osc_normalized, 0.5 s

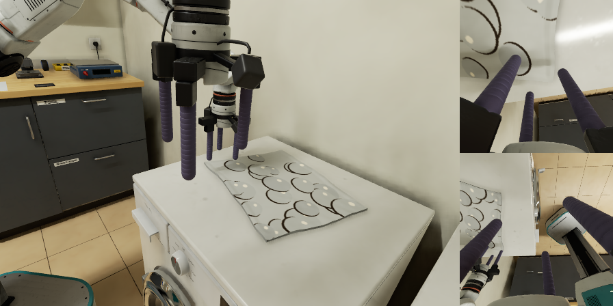R 713 -104 253, 0 0 -100, 0 -100 0, 116. L 705 269 62, 0 0 -100, -70 -71 0, 74. Camera 777 -424 406, -6 90 -44, 99 10 6

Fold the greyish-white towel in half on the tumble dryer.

[0.000, 0.000, 0.000, 0.000, 0.000, 0.000, -1.00, 0.006, -0.003, -0.015, 0.003, -0.006, -0.005, -0.19]
